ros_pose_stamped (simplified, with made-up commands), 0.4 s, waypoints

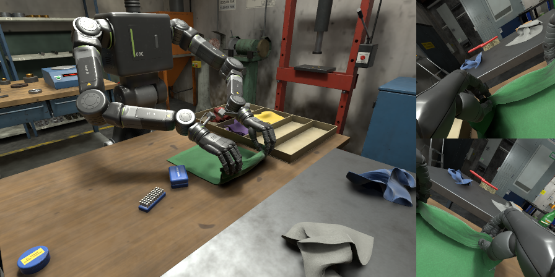R 637 -81 857, 43 17 -89, 90 0 44, 0, tips 18 43 122, 21 60 126, 4 58 125, -13 52 121, -28 54 109. L 641 80 857, 43 -17 -89, -90 0 -44, 2, tips 18 -43 122, 21 -60 126, 4 -60 126, -13 -53 122, -28 -55 109. Base. Camera 1051 -616 1272, -64 64 -42, 71 70 -2
right_pose: {position: {x: 0.6367, y: -0.0810, z: 0.8573}, orientation: {x: 0.672, y: 0.701, z: 0.217, w: 0.099}}
right_gripper: {position: 0.0004}
right_thumb: {thumb_x: 0.0175, thumb_y: 0.0433, thumb_z: 0.1220}
right_index: {index_x: 0.0213, index_y: 0.0595, index_z: 0.1259}
right_middle: {middle_x: 0.0039, middle_y: 0.0579, middle_z: 0.1253}
right_ring: {ring_x: -0.0127, ring_y: 0.0522, ring_z: 0.1214}
right_little: {little_x: -0.0275, little_y: 0.0541, little_z: 0.1094}
left_pose: {position: {x: 0.6406, y: 0.0805, z: 0.8565}, orientation: {x: -0.673, y: 0.700, z: -0.218, w: 0.099}}
left_gripper: {position: 0.0017}
left_thumb: {thumb_x: 0.0176, thumb_y: -0.0433, thumb_z: 0.1219}
left_index: {index_x: 0.0210, index_y: -0.0602, index_z: 0.1257}
left_middle: {middle_x: 0.0035, middle_y: -0.0599, middle_z: 0.1262}
left_ring: {ring_x: -0.0128, ring_y: -0.0529, ring_z: 0.1219}
left_little: {little_x: -0.0279, little_y: -0.0551, little_z: 0.1094}
base: {forward: 0.0000, left: 0.0000, turn_left: 0.000}

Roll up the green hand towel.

right_pose: {position: {x: 0.6128, y: -0.0813, z: 0.8463}, orientation: {x: 0.646, y: 0.688, z: 0.286, w: 0.167}}
right_gripper: {position: 0.0000}
right_thumb: {thumb_x: 0.0184, thumb_y: 0.0657, thumb_z: 0.1108}
right_index: {index_x: 0.0204, index_y: 0.0414, index_z: 0.1184}
right_middle: {middle_x: 0.0045, middle_y: 0.0488, middle_z: 0.1211}
right_ring: {ring_x: -0.0127, ring_y: 0.0514, ring_z: 0.1214}
right_little: {little_x: -0.0275, little_y: 0.0533, little_z: 0.1094}
left_pose: {position: {x: 0.6165, y: 0.0806, z: 0.8474}, orientation: {x: -0.647, y: 0.687, z: -0.284, w: 0.169}}
left_gripper: {position: 0.0000}
left_thumb: {thumb_x: 0.0186, thumb_y: -0.0653, thumb_z: 0.1109}
left_index: {index_x: 0.0200, index_y: -0.0422, index_z: 0.1187}
left_middle: {middle_x: 0.0042, middle_y: -0.0479, middle_z: 0.1209}
left_ring: {ring_x: -0.0128, ring_y: -0.0525, ring_z: 0.1218}
left_little: {little_x: -0.0279, little_y: -0.0541, little_z: 0.1094}
